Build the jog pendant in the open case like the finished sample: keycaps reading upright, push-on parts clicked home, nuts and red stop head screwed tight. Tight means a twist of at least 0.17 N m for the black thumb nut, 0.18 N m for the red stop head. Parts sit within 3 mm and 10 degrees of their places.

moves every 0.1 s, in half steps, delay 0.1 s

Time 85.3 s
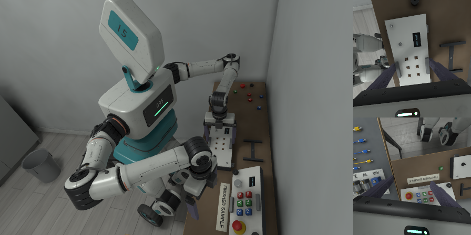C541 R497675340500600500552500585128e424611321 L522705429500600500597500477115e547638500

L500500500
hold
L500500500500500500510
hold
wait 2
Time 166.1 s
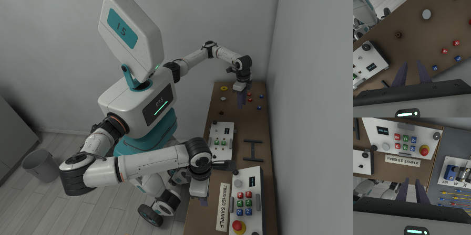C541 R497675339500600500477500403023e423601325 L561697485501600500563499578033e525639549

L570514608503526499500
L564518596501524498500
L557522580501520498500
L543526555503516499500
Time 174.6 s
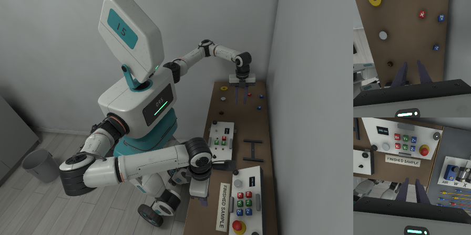C541 R497675339500600500477500403023e423602325 L561697492499600499600501491033e519638554

L569516615501410498500
L564520606501412498500
L555524586503420499500
L543526562503436499500
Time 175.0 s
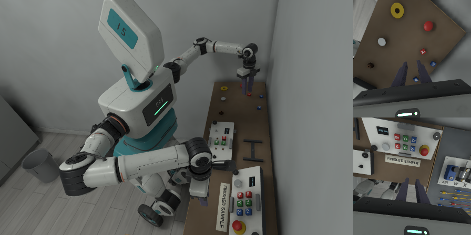C541 R497675339500600500477500403023e423602325 L575700518499600499583501556033e513636559

L526528534501458498500
L512526513501476498500
L503518503503490499500
L500508500
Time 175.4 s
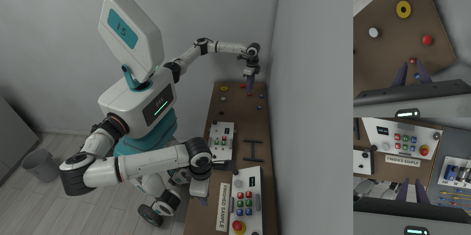C541 R497675339500600500477500403023e423602325 L581706527499600499558501582033e513637559

L500502500500500500500
L500500500
hold
hold
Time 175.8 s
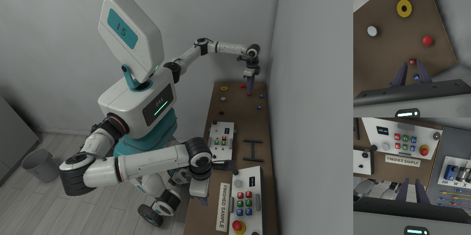C541 R497675339500600500477500403023e423601325 L582707527500600500557500582033e514637558

L500514500
L500528500501498498500
L498530499
L498524499500498500476
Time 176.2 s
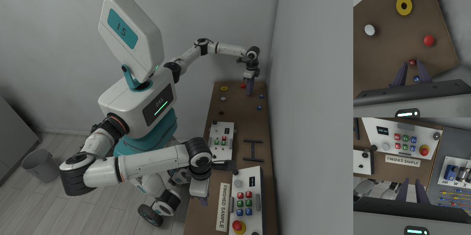C541 R497675339500600500477500403023e423602325 L581711527500600500556500583033e514637558

L500516500
hold
hold
L500500500
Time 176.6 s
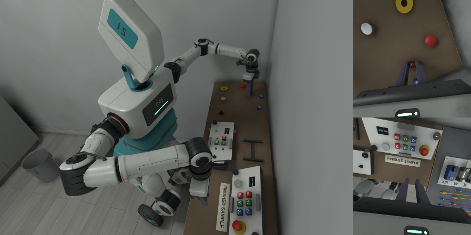C541 R497675339500600500477500403023e423602325 L581713527500600500556500583019e514637558

hold
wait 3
L500472500
L496442494500508500500
L474436466500542500500
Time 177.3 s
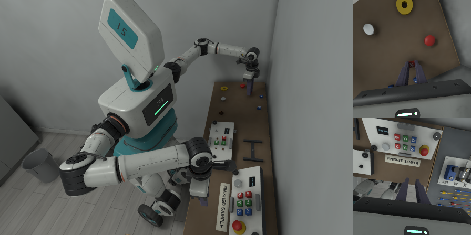C541 R497675339500600500477500403023e423602325 L581709527500600500556500583019e513637559

L449444433500578500500
L433458407500594500500
L423472393499594502500
L420484385501592503500
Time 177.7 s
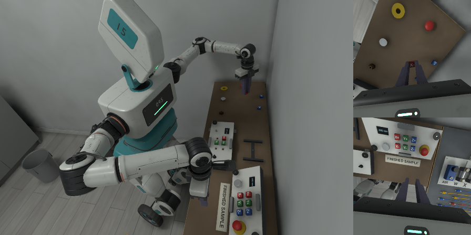C541 R497675339500600500477500403023e423601325 L570698511501600500592499539019e512636560

L421488383501592503500
Re502500501 L421492383499590502500e547508462
L419494383499588504500
L420494381499588502500
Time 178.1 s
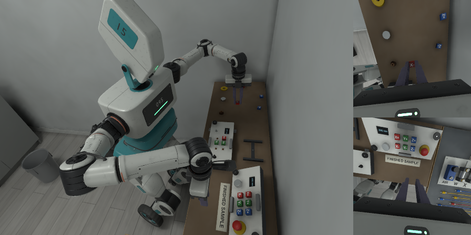C541 R497675339500600500477500403023e423601325 L553696486501600500596499472019e519638554

L419500383499588502500
L421502382499590502500
L421504382499590502500e571508390
L423508384499592502500
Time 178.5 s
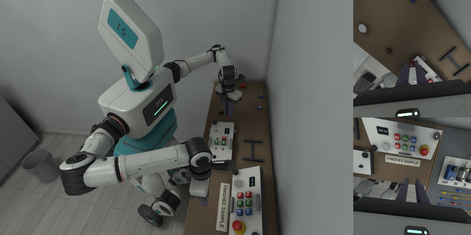C541 R497675339500600500477500403023e423601325 L536695460501600501556500417019e534640537

L427510390499592502500
L438514410499584502500
L453518433497570501500
L475524460497546501500
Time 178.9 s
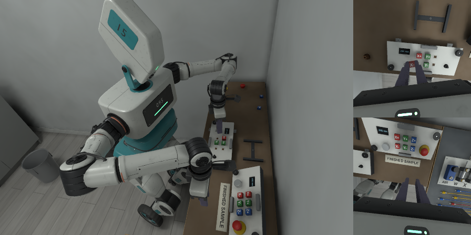C541 R497675339500600500477500403023e423602325 L521698438500600501494501400019e545642510

L491526484498524499500
L497518497500510500500
hold
hold
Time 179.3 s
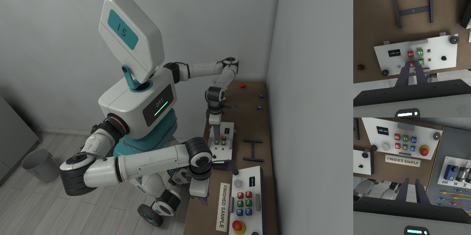C541 R497675339500600500477500403023e423602325 L519702435500600500477500403019e546645504

hold
L500504500
L502508501
L502510501
L500512500
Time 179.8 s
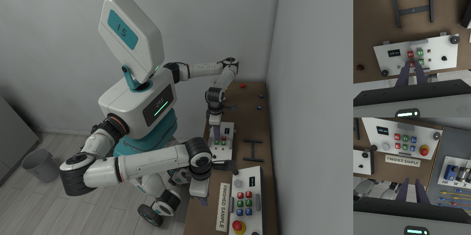C541 R497675339500600500477500403023e423602325 L519703435500600500477500403019e546646504

L500514500
L500514500
L500516500
L500518500
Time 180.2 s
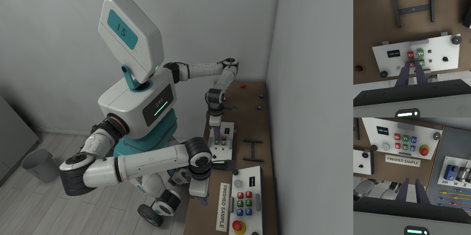C541 R497675339500600500477500403023e423602325 L519705435501600500477500403019e546646504

L500510500
L499504502
L499498502
L500492500
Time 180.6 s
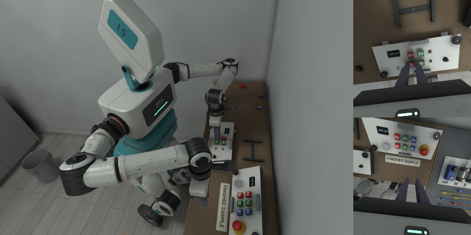C541 R497676339500600500477500403023e423602325 L519705435501600500477501403019e546647504

hold
L500492500
L500492500498500499500
hold
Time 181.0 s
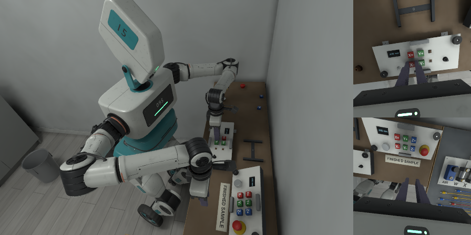C541 R497675339500600500477500403023e423602325 L519705435500600500477500403019e546647504

hold
L500500500
hold
hold
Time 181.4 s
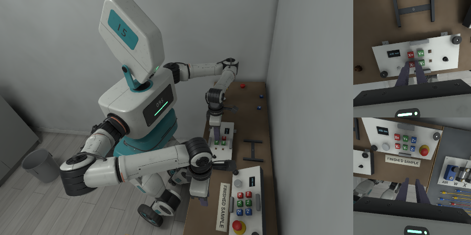C541 R497675339500600500477500403023e423602325 L519705435500600500477500403019e546647505

hold
L499500502500500500510
L499500502500500500504
hold
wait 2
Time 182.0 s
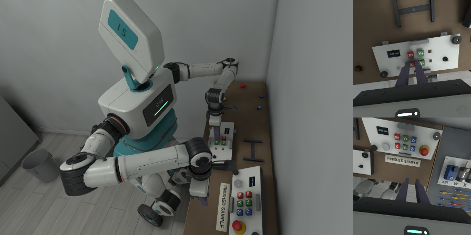C541 R497675339500600500477500403023e423602325 L519705435500600499477499403019e546647505

hold
L500498500
L510480508
L522460521501500498510
L547462550501498496500
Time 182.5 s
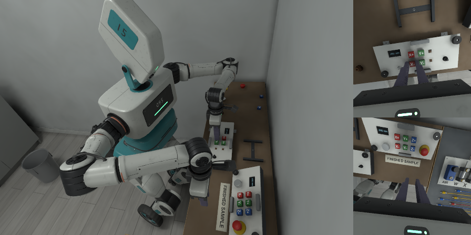C541 R497675339500600500477500403023e423602325 L520703436500600499477500403024e546646506

L571476577500496496500
L584486593499496497500
L586492598500496496500
L587496596
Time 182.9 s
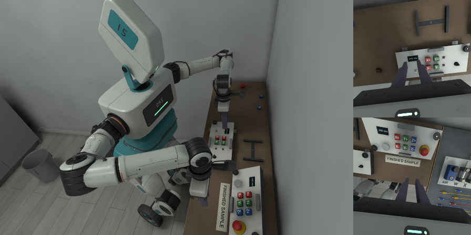C541 R497675339500600500477500403023e423602325 L533697451503600499479500402033e541642525

L588498594501496496500
L590500595500496494500
L589500597500496494500
L589502597
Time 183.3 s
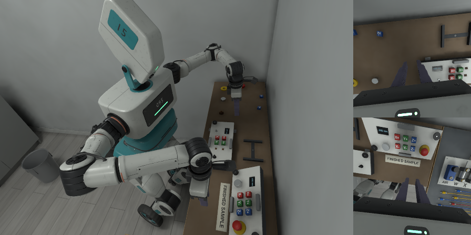C541 R497675339500600500477500403023e423602325 L553696472506600498482499402033e529640545

L590506595500498496500
L590508595500496494500
L589508592500496494500
L589512590500496494500
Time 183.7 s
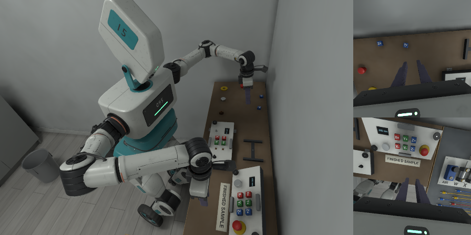C541 R497675339500600500477500403023e423602325 L572697493508600498484499401033e520639553

L588516588500496494500
L577520577
L566524562502498494500
L547528540502498494500
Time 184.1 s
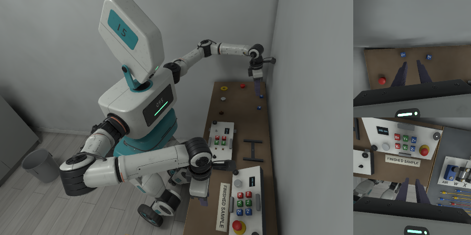C541 R497675339500600500477500403023e423602325 L590700513511599497486499401033e519639554

L528530517
L516522504501498498500
L507514498
hold
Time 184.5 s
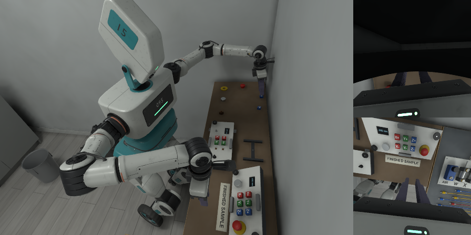C541 R497675339500600500477500403023e423602325 L597706519513599498488500401033e521640553

hold
hold
hold
L501514498
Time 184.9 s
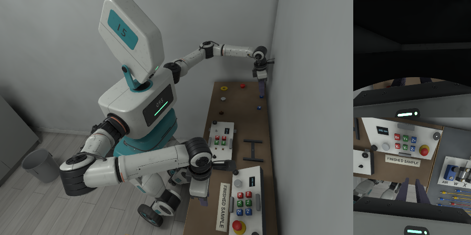C541 R497675339500600500477500403023e423602325 L598707518513599498488500401033e521640552

L501528498
L500530500500498500500
L500524500498498499476
L500516500
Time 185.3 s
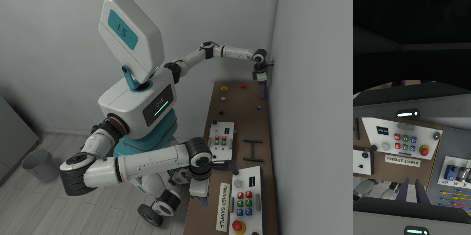C541 R497675339500600500477500403023e423602325 L598711518514599499489500401033e521641552

L500508500
hold
hold
hold
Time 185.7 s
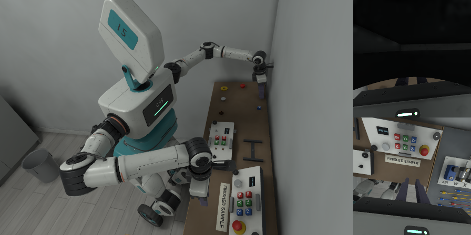C541 R497675339500600500477500403023e423602325 L598713518514599498489499401019e521641552

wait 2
L500472500
L494444493
L467436464500502500500
L441444432500504500500
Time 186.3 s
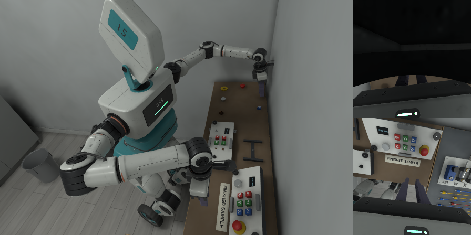C541 R497675339500600500477500403023e423602325 L597707517514599498489499401019e521640553

L425458411502504501500
L419474398499504502500
L419484394e518498486
L419488394499504504500e528498477
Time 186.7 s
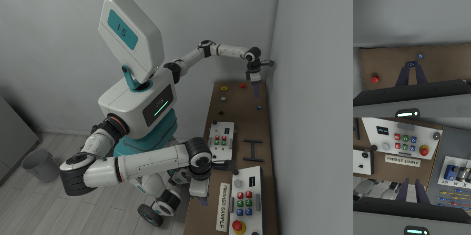C541 R497675339500600500477500403023e423602325 L583698499515599498486500401019e520639554

L420492392499504502500e539500466
L420494390499504502500
L420494392
L420496392499504502500
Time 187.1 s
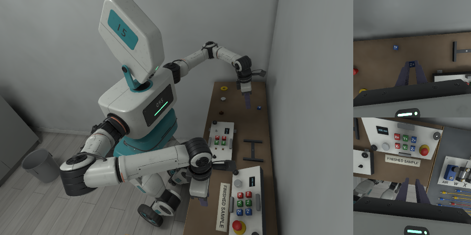C541 R497676339500600500477500403023e423602325 L565696476515599498483500401019e527639546

L420500392
L422500391497504501500
L422502391
L422504392499504502500e541502383
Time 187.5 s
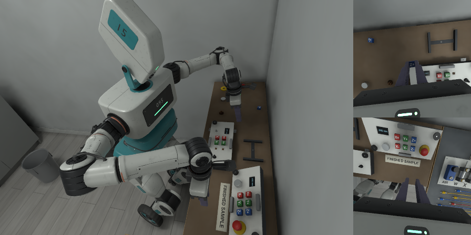C541 R497675339500600500477500403023e423602325 L548695452514599497481500402019e539642528

L423506393
L426508398497504501500
L434512410
L447516426497504501500
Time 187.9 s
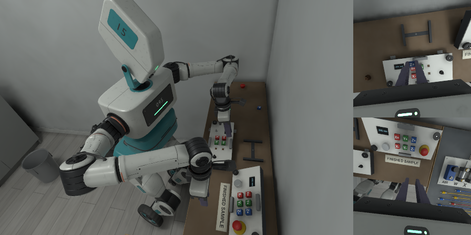C541 R497675339500600500477500403023e423602325 L531696429514599497479500402019e547643500

L467522453
L483526476
L495520492
L499508497
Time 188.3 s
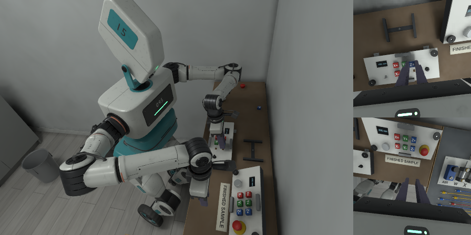C541 R497675339500600500477500403023e423602325 L523701417513599496477499403019e546645487

L501502498
hold
hold
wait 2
L502504501
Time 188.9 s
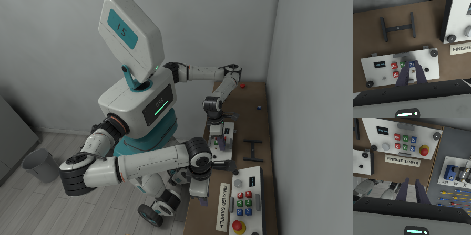C541 R497675339500600500477500403023e423602325 L523702417513599496477499403019e546646487

L502508501
L500510500
L500512500
L500514500
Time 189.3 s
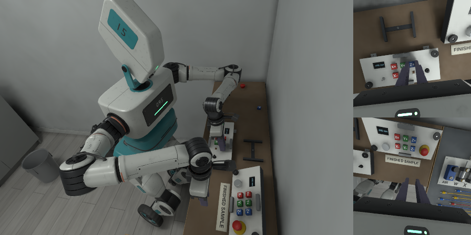C541 R497675339500600500477500403023e423602325 L523704417513599496477499403019e546647487

L500516500
L500516500
L499518502
L500512500
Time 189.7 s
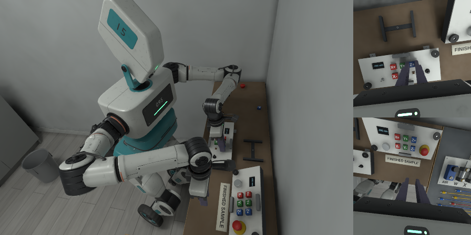C541 R497675339500600500477500403023e423602325 L523705417514599495477499403019e546647487

L500504500
L500498500
L500494500
L499492502
hold
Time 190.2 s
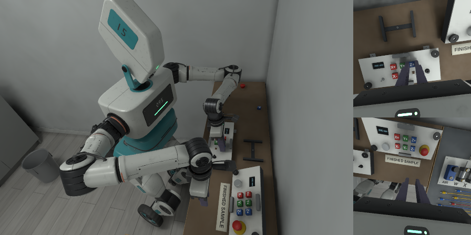C541 R497675339500600500477500403023e423602325 L523705417513599496477499403019e546647487

hold
L500500500
hold
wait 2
L499500502500500500510
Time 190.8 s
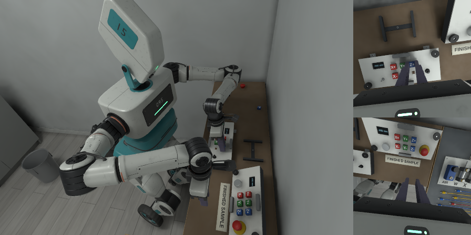C541 R497675339500600500477500403023e423602325 L523705417513599496477499403019e546647487

L499500502500500500505
hold
L499500502
hold
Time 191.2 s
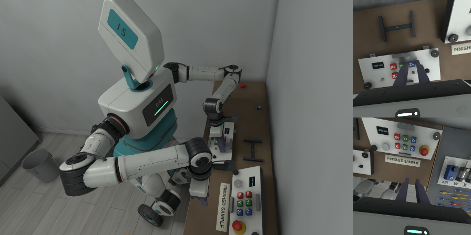C541 R497675339500600500477500403023e423602325 L523705417513599496477499403024e546647487

L500500500
L502498501
L509482510500502500500
L521460523500504500509
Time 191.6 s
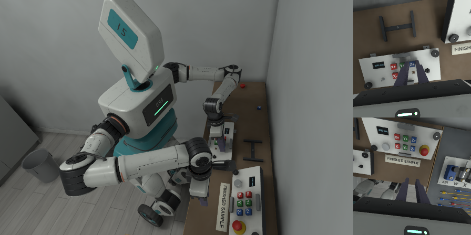C541 R497675339500600500477500403023e423602325 L523704417513599496477499403024e546647487

L546458554503506499500
L568472580501508498500
L579486595500508500500
L582492598502510501500
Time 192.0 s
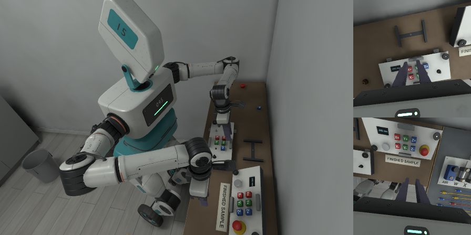C541 R497675339500600500477500403023e423602325 L535697430513599495472499404033e547643501

L584496599502510501500
L584500599503508499500
L585502597501506498500
L585504597501508498500
